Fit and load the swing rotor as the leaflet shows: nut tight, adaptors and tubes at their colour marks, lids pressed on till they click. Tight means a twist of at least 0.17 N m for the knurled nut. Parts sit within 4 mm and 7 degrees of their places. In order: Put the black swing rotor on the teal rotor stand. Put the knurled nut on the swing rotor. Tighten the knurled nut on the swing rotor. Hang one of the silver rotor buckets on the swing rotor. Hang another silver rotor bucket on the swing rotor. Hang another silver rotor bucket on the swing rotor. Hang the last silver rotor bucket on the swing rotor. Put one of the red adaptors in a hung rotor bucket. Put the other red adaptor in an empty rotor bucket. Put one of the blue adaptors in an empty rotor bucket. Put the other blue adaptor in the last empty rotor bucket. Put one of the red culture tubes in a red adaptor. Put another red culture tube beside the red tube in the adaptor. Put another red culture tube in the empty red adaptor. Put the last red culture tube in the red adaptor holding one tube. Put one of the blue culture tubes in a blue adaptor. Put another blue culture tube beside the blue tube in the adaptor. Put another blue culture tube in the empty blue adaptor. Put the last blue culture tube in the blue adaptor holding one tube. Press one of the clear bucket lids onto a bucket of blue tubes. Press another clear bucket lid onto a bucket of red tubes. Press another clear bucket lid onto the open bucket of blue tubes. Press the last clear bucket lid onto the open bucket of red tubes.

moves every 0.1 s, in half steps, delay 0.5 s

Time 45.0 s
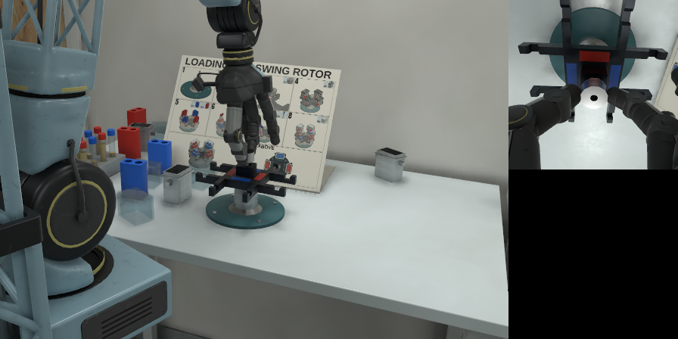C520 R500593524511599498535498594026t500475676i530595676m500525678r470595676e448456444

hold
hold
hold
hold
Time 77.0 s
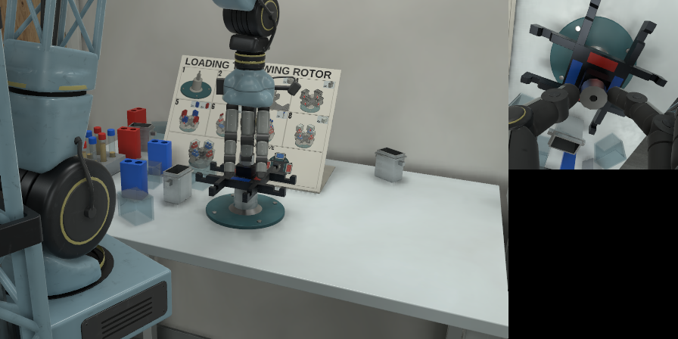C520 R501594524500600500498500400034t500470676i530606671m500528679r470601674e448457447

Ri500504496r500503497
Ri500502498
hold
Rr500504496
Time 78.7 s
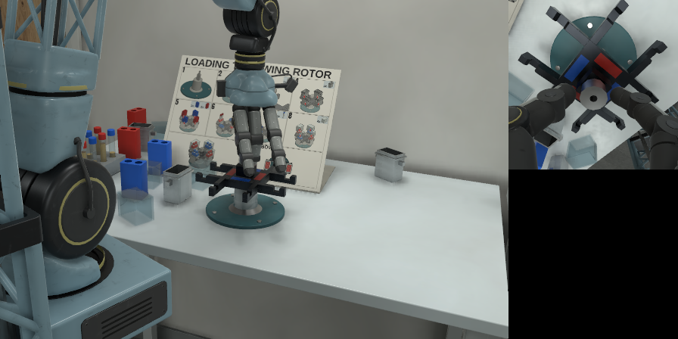C520 R501594524500600500539500408039t500467676i530625657m500530679r470622659e448457447

R500500500500440500500
R500500500500440500500
R501500499500440500500
R500500500500438500500
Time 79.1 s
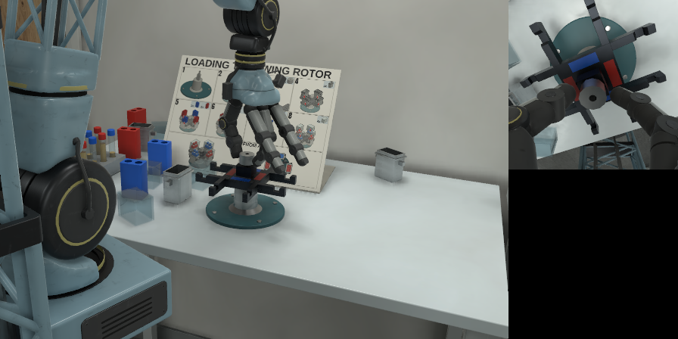C520 R501594524500600500577500436039t500467676i530625657m500530679r470622659e449457447

R500500500500438500500
R500500500500440500500
R500500500500440500500
R499500499500438500500
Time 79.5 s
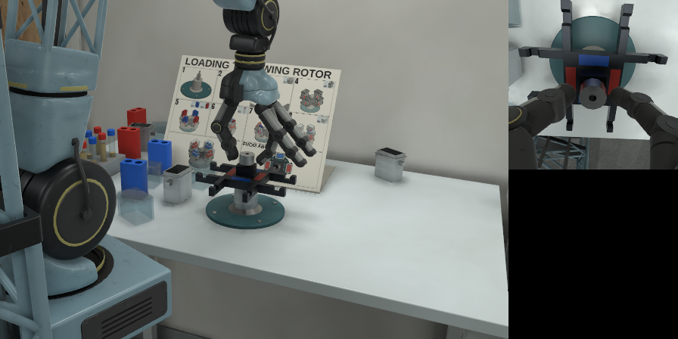C520 R501594524500600500597500476039t500467676i530625657m500530679r470622659e449457446

R499500499499438501500
R500500500499440501500
R501500501500440500500
R501498499500440500500
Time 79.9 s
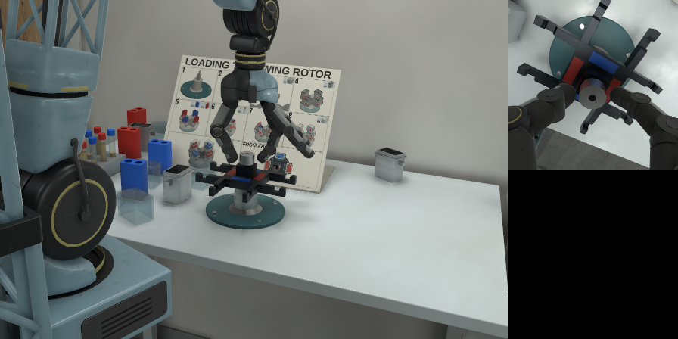C520 R501594524500600500597500523039t500467676i530625657m500530679r470622659e450457446

R501498499500440500500
R500500500500438500500
R500500500500438500500
R500500500500440500500
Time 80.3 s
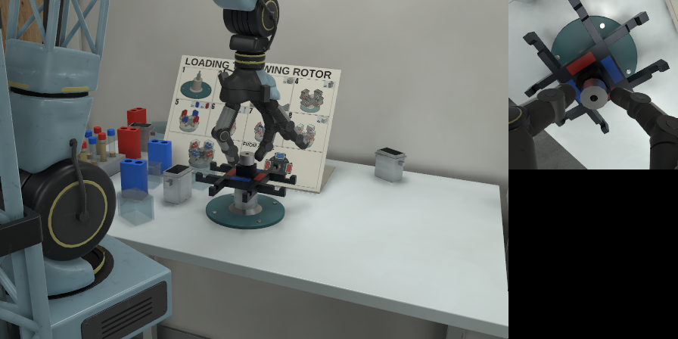C520 R501594524500600499577500564039t500467676i530625657m500530679r470622659e450457446

R500500500500440500500
R500500500500452500500
hold
R500500500500496500500
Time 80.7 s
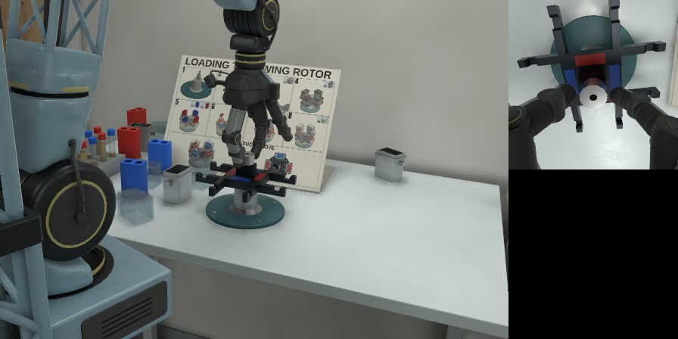C520 R501594524500600500540500592039t500467676i530625657m500530679r470622659e451457446

hold
hold
hold
hold
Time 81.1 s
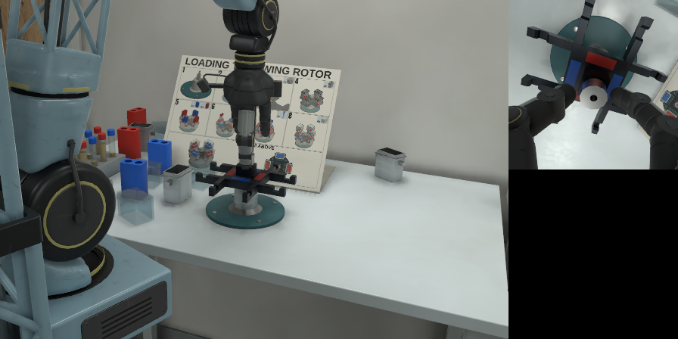C520 R501594524500600500502500600039t500467676i530625657m500530679r470622659e451457445

hold
Rt500504500m500495500r500503497
Rt500506500m500494500
Rm500494500
Rt500505500m500494500r500503497
Rt500505500m500499500
Rt500501500m500497499
Rt500504498i500498501m500493497r500502498
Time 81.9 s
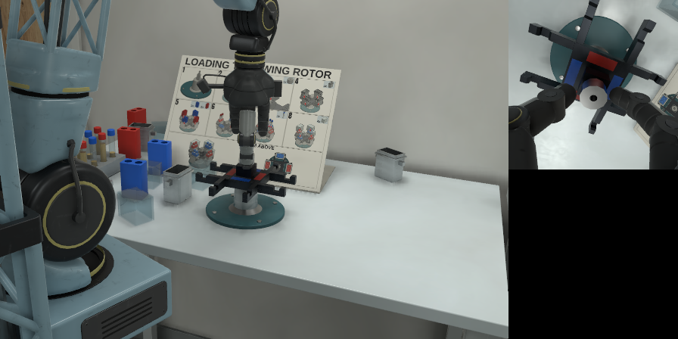C520 R501594524500600500502500600034t500470676i530625657m500527679r470622660e451457445

Rt500506498i500494505m500489496r500498502
Ri500493506r500494505
Ri500492506r500492506
Ri500492506m500490497r500492506
Ri500492506r500494504
Ri500492505r500494504
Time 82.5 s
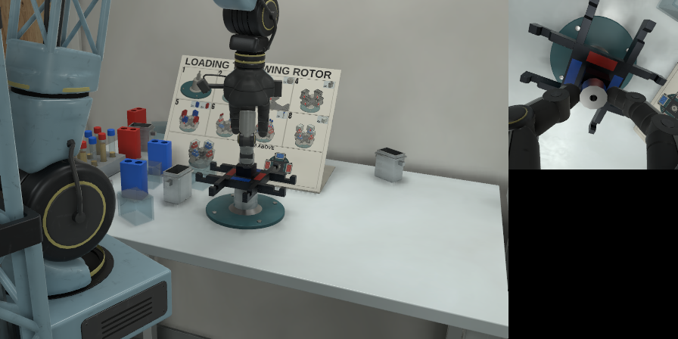C520 R501594524500600500502500600027t500474676i530622659m500524678r470619662e451457445

Ri500492505
Ri500492505r500495503
Ri500492505
Ri500492505r500497502
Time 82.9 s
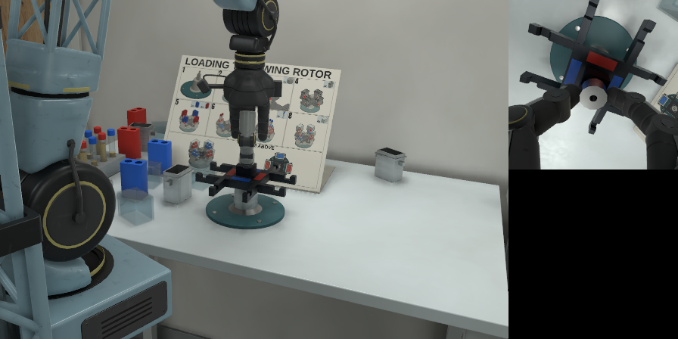C520 R501594524500600500502500600027t500474676i530613666m500524678r470611668e451457445

Rr500497502
hold
Rr500499500
hold
